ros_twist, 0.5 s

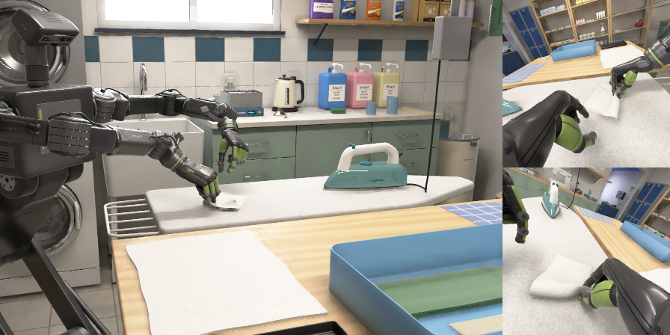R 509 163 18, 9 30 -95, 97 17 15, 0, tips 14 38 126, 16 54 126, 6 43 74, -10 40 66, -21 39 59. L 468 323 69, -5 -46 -89, -91 38 -14, 17, tips 15 -24 124, 15 -69 125, 6 -43 74, -10 -40 66, -21 -39 60. Camera 1248 -1046 462, -44 87 -24, 89 45 1

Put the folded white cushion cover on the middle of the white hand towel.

right_twist: {linear: {x: 0.001, y: -0.001, z: 0.002}, angular: {x: 0.00, y: -0.01, z: 0.00}}
right_gripper: {position: 0.000}
right_thumb: {thumb_x: 0.007, thumb_y: 0.047, thumb_z: -0.024}
right_index: {index_x: 0.009, index_y: -0.048, index_z: -0.025}
right_middle: {middle_x: 0.000, middle_y: 0.000, middle_z: -0.009}
right_ring: {ring_x: 0.000, ring_y: 0.000, ring_z: -0.008}
right_little: {little_x: 0.001, little_y: 0.003, little_z: -0.007}
left_twist: {linear: {x: 0.000, y: 0.000, z: 0.000}, angular: {x: 0.00, y: 0.00, z: 0.00}}
left_gripper: {position: 0.017}
left_thumb: {thumb_x: 0.000, thumb_y: 0.000, thumb_z: 0.000}
left_index: {index_x: 0.000, index_y: 0.000, index_z: 0.000}
left_middle: {middle_x: 0.000, middle_y: 0.000, middle_z: 0.000}
left_ring: {ring_x: 0.000, ring_y: 0.000, ring_z: 0.000}
left_little: {little_x: 0.000, little_y: 0.000, little_z: 0.000}
